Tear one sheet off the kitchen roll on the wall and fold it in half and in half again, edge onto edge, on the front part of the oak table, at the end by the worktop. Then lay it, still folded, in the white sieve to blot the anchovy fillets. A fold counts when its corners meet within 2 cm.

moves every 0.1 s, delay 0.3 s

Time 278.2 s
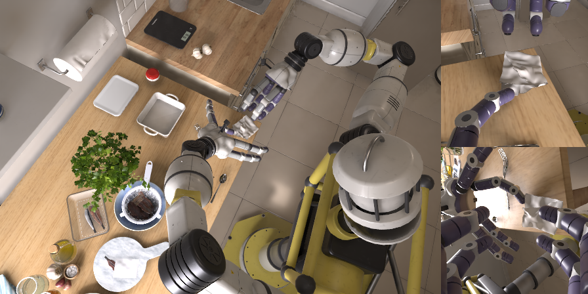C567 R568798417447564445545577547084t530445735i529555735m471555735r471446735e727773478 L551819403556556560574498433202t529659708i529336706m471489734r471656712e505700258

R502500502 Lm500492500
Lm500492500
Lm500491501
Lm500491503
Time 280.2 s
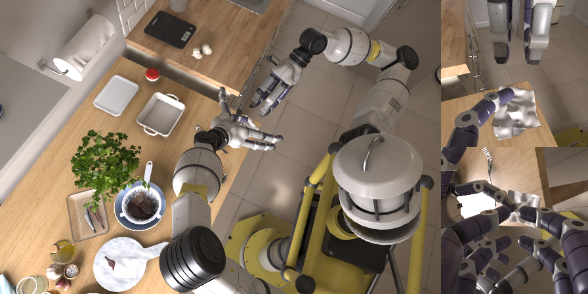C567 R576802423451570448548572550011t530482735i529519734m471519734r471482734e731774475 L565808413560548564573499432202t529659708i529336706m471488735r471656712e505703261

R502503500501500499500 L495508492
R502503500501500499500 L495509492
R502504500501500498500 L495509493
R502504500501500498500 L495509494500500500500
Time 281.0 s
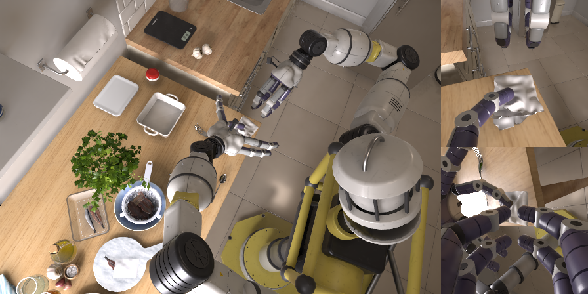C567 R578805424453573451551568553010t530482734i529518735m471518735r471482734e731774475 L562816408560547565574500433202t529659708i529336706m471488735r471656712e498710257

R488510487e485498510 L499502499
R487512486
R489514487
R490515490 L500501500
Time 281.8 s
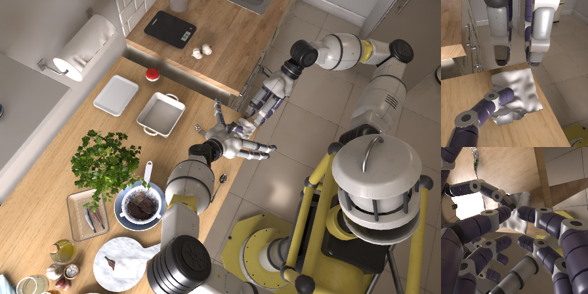C567 R571814415455575451551566554010t530482734i529518735m471518735r471482734e723771480 L561819407560547565574500432202t529659708i529336706m471487735r471656712e497712256

R501508501
R500506500
hold
hold
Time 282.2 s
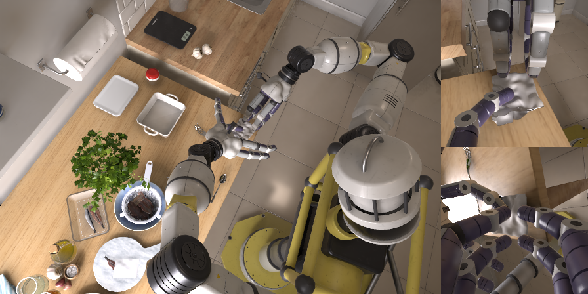C567 R571820415454574451551567554010t530482734i529518735m471518735r471482734e724771480 L561819407560547565574500432202t529659708i529336706m471487735r471656712e497712256

R499497500
R499493500
R498490499500499500500 L501501500499500501500
R496491498500498500500 L501501501498500501500
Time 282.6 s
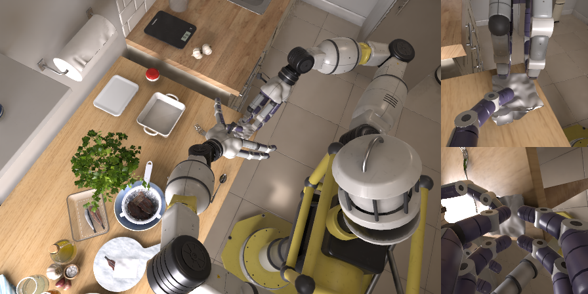C567 R571822415454575452551567554010t530482734i529518735m471516734r471482734e724770480 L561819407560547565574500432202t529659708i529336706m471487735r471656712e497712256

R494495497500497500500 L501501501497500502500
R492499495500496500500 L500500501497500502500
R493504496500496500500 L501501501497500502500
R495508498499497500500 L501501501497500502500
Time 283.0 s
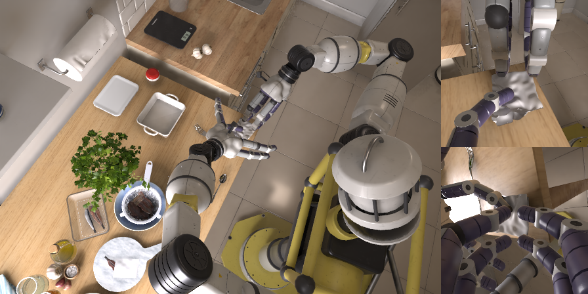C567 R570818414455575451551567555010t530482734i529518735m471518734r471482734e722770481 L561819407559548565574500432202t529659708i529336706m471487735r471656712e498710257

R498509499 L501501501497500502500
R500508500500500501500 L501501501497500502500
R501506500 Lm500499499
R501504500 L500501500498500501500
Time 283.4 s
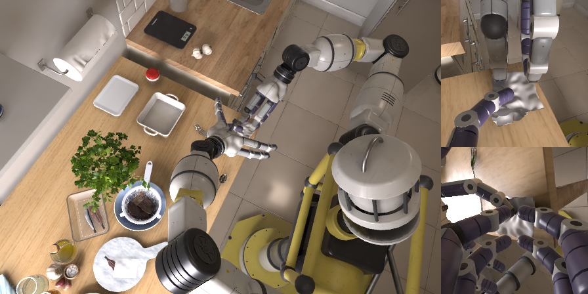C567 R567819412458575448548567557010t530482734i529518735m471518734r471482734e717768484 L561819407558552563574499432202t529659708i529336706m471487735r471656712e503705260

R500503500i500502500 L500501500498500501500
hold
Rm500504501 L499501501m500501501
Ri500505501 L497501500
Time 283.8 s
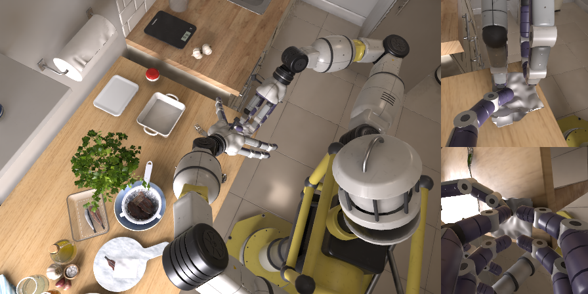C567 R567822413457574448547567557007t530482734i529515734m471515734r471482734e717769483 L561819407557555561573499432202t529659708i529336706m471487734r471656712e507702262

Ri500505502m500505502 L496501500m500502502
L495501501m500501502
Ri500506502m500506502 L494501501m500499502
Rm500506502 L494502501m500495501
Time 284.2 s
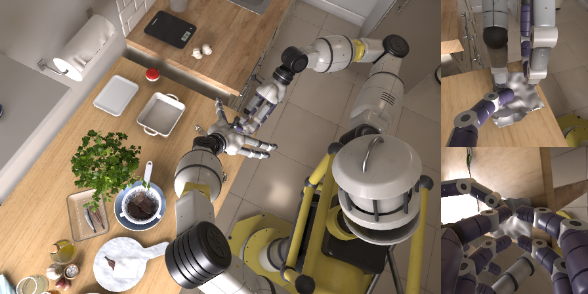C567 R567822413458575449548566558007t530482734i529515733m471515733r471482734e717768483 L561819407557556560573498432202t529659708i529336706m471488734r471656712e508700263

L493502501m500492501
Ri500506501m500506502 L493502501m500492499
Ri500506502m500507503 L493501501m500492500
Ri500507502 L493501501m500491501
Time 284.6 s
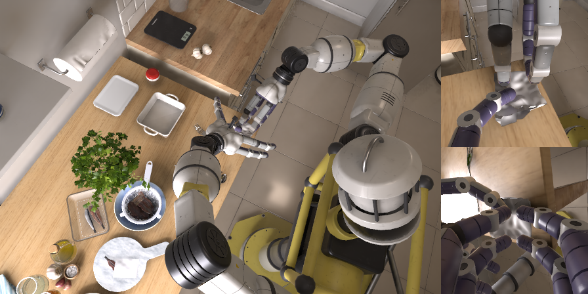C567 R567822412458575449547566558008t530482734i529516734m471516734r471482734e717768483 L560818407557556560573498432202t529659708i529336706m471491735r471656712e508701263

L494501501m500496502
Rm500507502 L495501501m500500502
Ri500507502 L496501501m500501502
Rm500508502 L497501501m500502502
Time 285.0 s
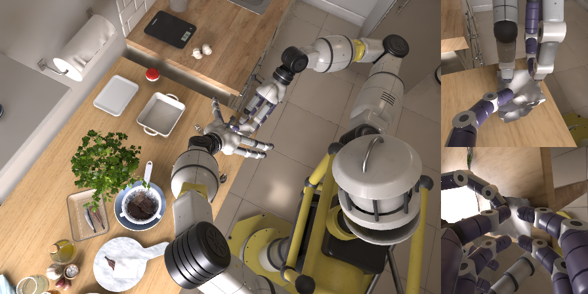C567 R567822412458575449547567558009t530482734i529517734m471516734r471482734e717768483 L557819407557556560573498432202t529659708i529336706m471486733r471656712e508701263

Lm500501502
Lm500498502
R500502500 L500500500m500495502
R500497501 L500493500m500492502
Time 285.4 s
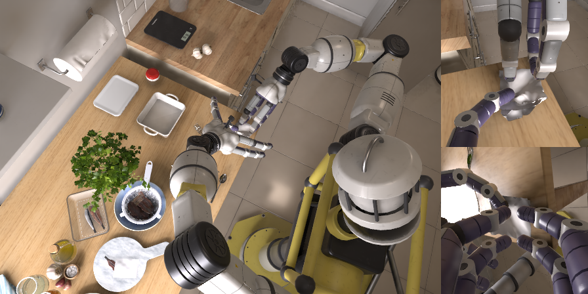C567 R567822412458575449547567558009t530482734i529517734m471517734r471482734e717768483 L556819408557556560573498432202t529659708i529336706m471489734r471656712e507701263

R501491502i500507502m500508502 L498486499m500492501
R503485504498499501500m500506502e505505497 L492481496m500498499
R506482508497497502500i500498499m500499500 L487483492m500503498
R509484517494494505500i500495499m500495499 L482486490
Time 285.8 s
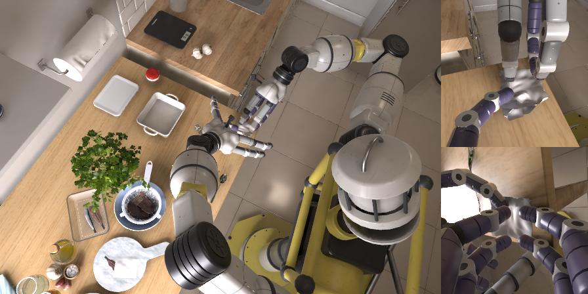C567 R567820413458575449548567557013t530482734i529521735m471521735r471482734e717768483 L556817408557556560574498432202t529659708i529336706m471485736r471656712e508700262

R514489524490491507500i500495498m500494498 L481488488
R517491527488490508500i500497499 L484490490
R517493527488490507500 L487492493m500501500
R515499526488491507500i500499500e507509495 L493496497
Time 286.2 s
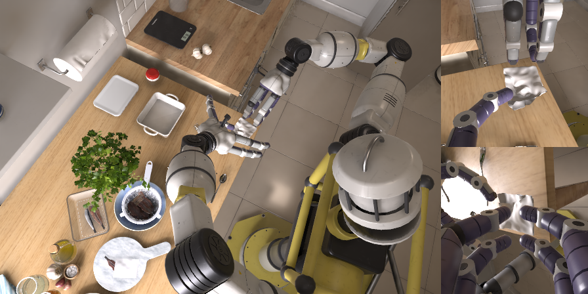C567 R570813418457569442540573556012t530482734i529520735m471521736r471482734e721771481 L550810404557556561574498433202t529659708i529336706m471486734r471656712e509694258

R514504525487493507500
R511507519488495506500
R508506514491496504500
R504503507
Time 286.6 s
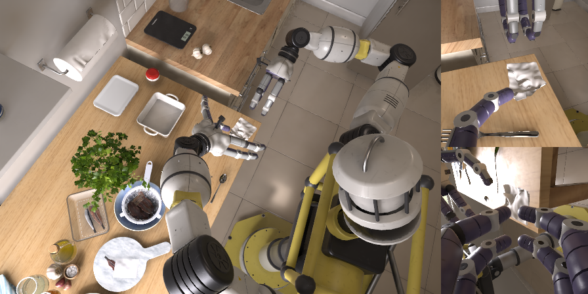C567 R577810429459552425524586546010t530482734i529518734m471518735r471482734e728774477 L545807401557556561574498432202t529659708i529336706m471487734r471656712e508692254

R501502502499499500500 L500500499
hold
hold
R498498491504501498500 L502500501502500499500
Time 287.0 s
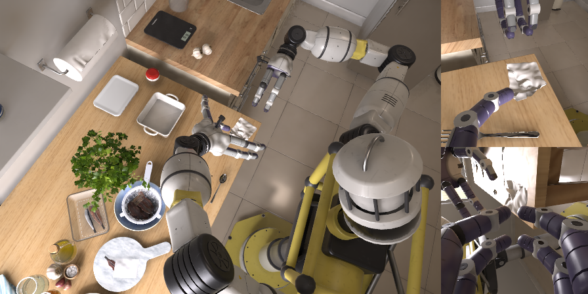C567 R580812433460540417517592536010t530482734i529518734m471518735r471482734e729776476 L545807401557556560574498432202t529659708i529336706m471487734r471656712e508692254

R495495481506501496500 L505500501504500499500
R491492471509502495500 L507501500505500499500
R490492466510503494500e494496504 L507501501505500498500
R490491463511503494500e492498506 L509501501505500497500
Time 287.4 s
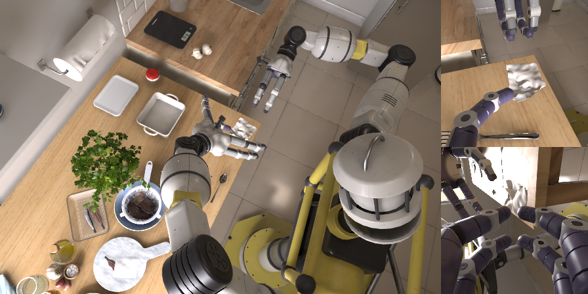C567 R580811431460543419519590539010t530482734i529518734m471518735r471482734e729775476 L546807401557555561573499432202t529659708i529336706m471487734r471656712e507693254

R490491464511503495500 L507501501506500498500
R489490463511503495500 L507501501506500498500
R489492462510503494500 L508501501506500498500
R489497463509502495500 L508501501505500498500
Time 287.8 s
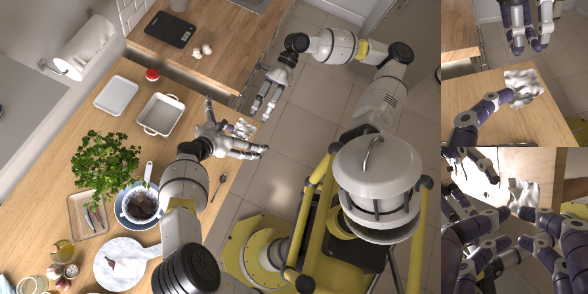C567 R576809417462559429528581551010t530482734i529518734m471518735r471482734e726774478 L549807402558549565573503432202t529659708i529336706m471487734r471656712e501699250

R489503463507500496500 L508501501505500497500
R490509468505500497500 L507502501504500498500
R491512473503500498500 L507503501503500498500
R496515483501499499500 L509503501503500499500
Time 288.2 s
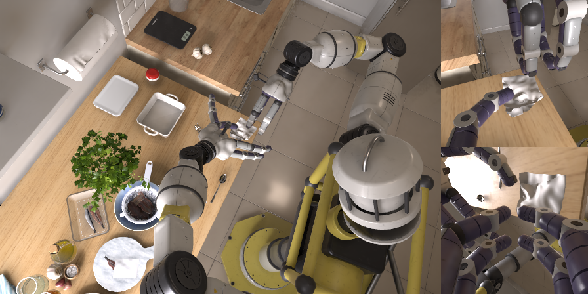C567 R571807401465573441537569563010t530482734i529518734m471518734r471482734e714768485 L553807403559542568573507432202t529659708i529336706m471487734r471656712e495707247

R499517493 L509503501502500499500
R500516499 L507503501
R501515500 L507504501
R500514500 L507504501
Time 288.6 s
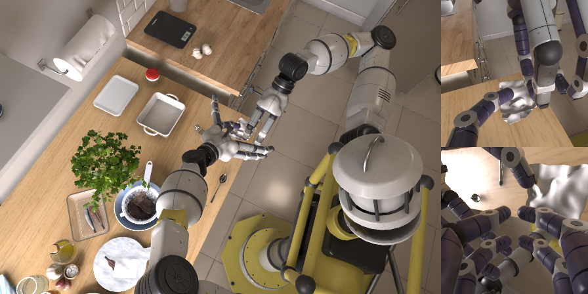C567 R569813391468577445539564566010t530482734i529518734m471518734r471482734e701764490 L557808404560538570573509433202t529659708i529336706m471487734r471656712e490715245

R501512501 L506504501
R501510501 L506503501
R500508500 L505503500
L503507499
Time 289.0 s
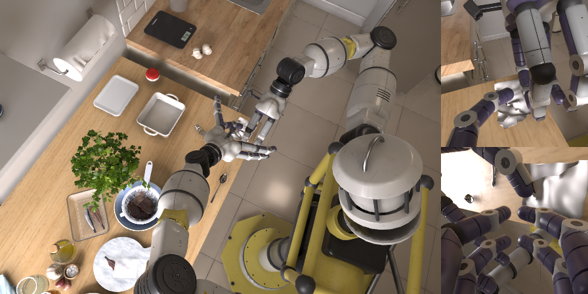C567 R569819391468576444539565566010t530482734i529518734m471518734r471482734e702765490 L559809404560538570573509433202t529659708i529336706m471487734r471656712e489717245

R500502500 L500511498
L498512498
R500501500500500500500i500504502 L497510499
Ri500505502 L496510498
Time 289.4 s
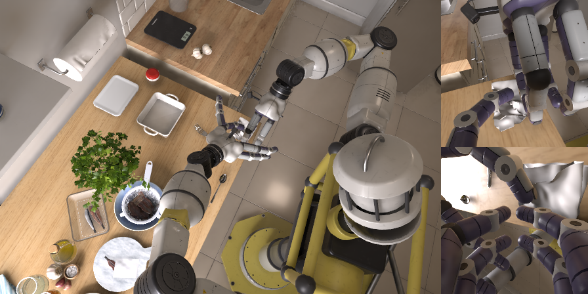C567 R569822391467576444539564566007t530482734i529515733m471518734r471482734e702765489 L561812404560538570573509433202t529659708i529336706m471487734r471656712e489719246

Ri500505502 L494509496
Ri500506502 L493508496
L494506497
Ri500506502 L497504499
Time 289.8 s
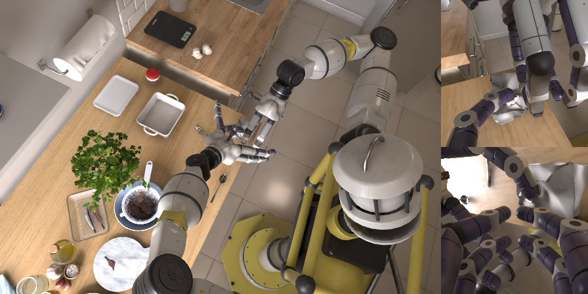C567 R569822391467577445539564566007t530482734i529515734m471518734r471482734e702765489 L560817403560538570573509433202t529659708i529336706m471487734r471656712e487723246

Ri500507502 L498503499
L498502500
L496502501
Ri500507502 L495502501
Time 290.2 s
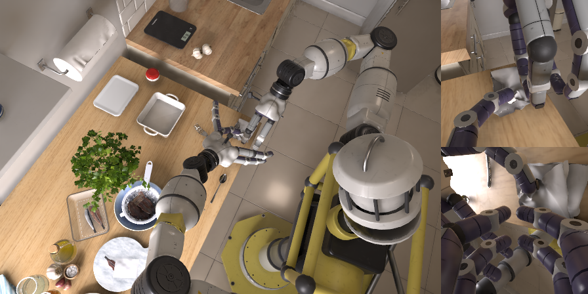C567 R569822391467577445539564566008t530482734i529516734m471518734r471482734e702765489 L558819402560537570573509433202t529659708i529336706m471487734r471656712e486725245

Ri500508502 L494501501
L493501502
L492502503
L492502503
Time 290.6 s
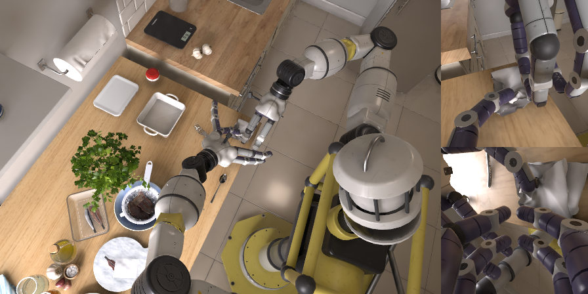C567 R569822391467577445538564566008t530482734i529516734m471518734r471482734e702765489 L557819402561537570573509432202t529659708i529336706m471489734r471656712e486725245

Ri500508503 L493501502
Ri500509503 L494501502
L495501501
L496501501
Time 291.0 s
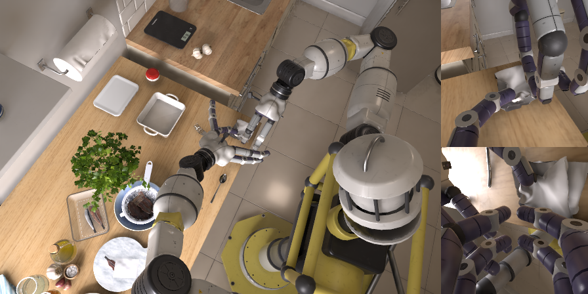C567 R569822391467577445538564566008t530482734i529516734m471518734r471482734e702765489 L554819403561537570573508432202t529659708i529336706m471490733r471656712e487725246

hold
Ri500509503
hold
L499500501
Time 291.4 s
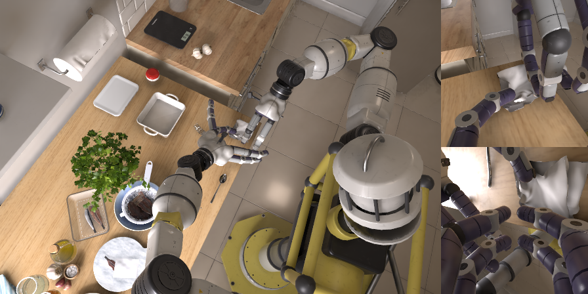C567 R569822391467577445538564566009t530482734i529517734m471518734r471482734e702765489 L553819403561537570573508432202t529659708i529336706m471490733r471656712e487724246

L499494500498500500500
Ri500510503 L499487500496500500500
L493484501495499501500
L487487501495500502500
L482491501495500502500
L481493501496500501500
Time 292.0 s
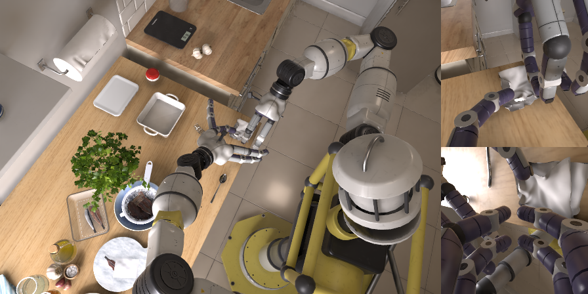C567 R569822391467577445538564566009t530482734i529517735m471518734r471482734e702765489 L552816403561539570574506432202t529659708i529336706m471488734r471656712e489720246

L483494501497500501500
L486496501497500501500
L492498501
Ri500510503
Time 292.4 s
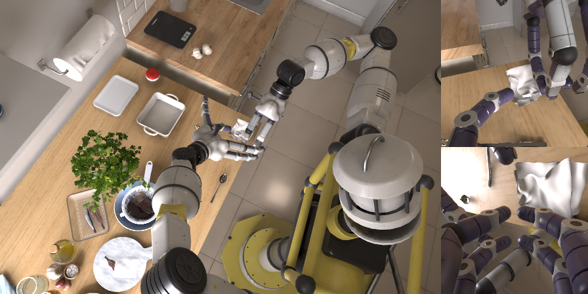C567 R569822391467577445538564566009t530482734i529517735m471518734r471482734e702765489 L546812403559544567574503433202t529659708i529336706m471488734r471656712e495708249

L499500500500500501500
hold
L500500501
hold
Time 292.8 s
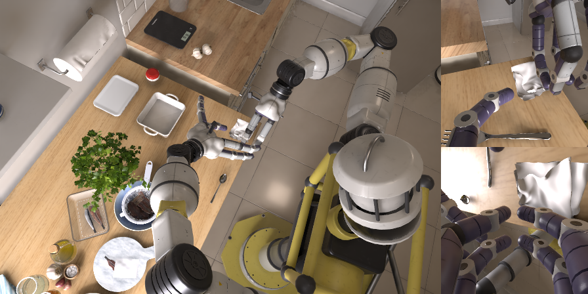C567 R569822391467577445538564566009t530482734i529517735m471518734r471482734e702765489 L542811403559547566574501432202t529659708i529336706m471487734r471656712e497705250

Ri500511503
hold
hold
hold
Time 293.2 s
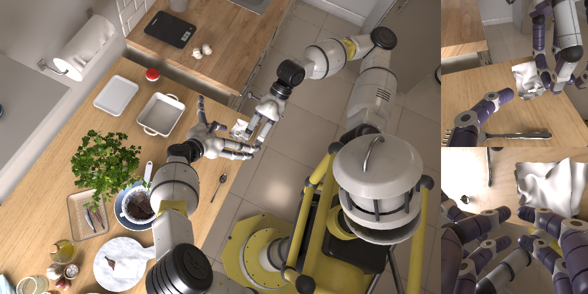C567 R569822391467577445538564566009t530482734i529518735m471518734r471482734e702765489 L541811403559547565574502432202t529659708i529336706m471488734r471656712e498705250

L502505500
L504510500
L505514500
L505514500
L505513499
L505510499
L506505498
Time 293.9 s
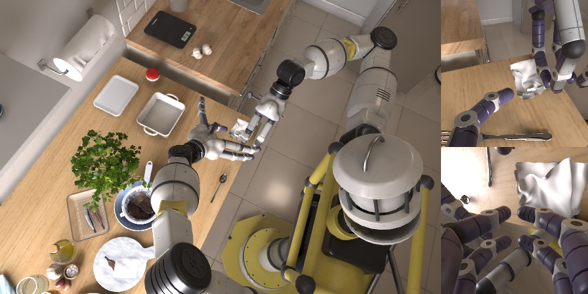C567 R569822391467577445538564566009t530482734i529518735m471518734r471482734e702765489 L543814403559547565574502432202t529659708i529336706m471487734r471656712e497707251

L507501498
L506500498
L505500498
L506501498
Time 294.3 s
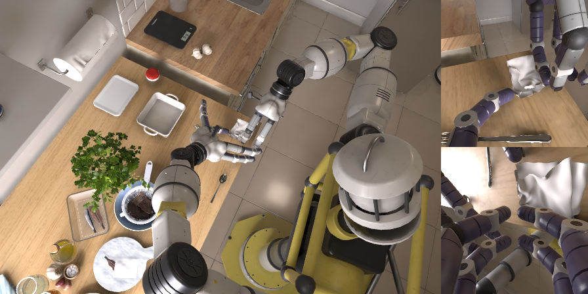C567 R569822391467577445538564566009t530482734i529518735m471518734r471482734e702765489 L545819402559547566574502432202t529659708i529336706m471488734r471656712e495710251

L506500498
L505500498
L504500498
L503500499
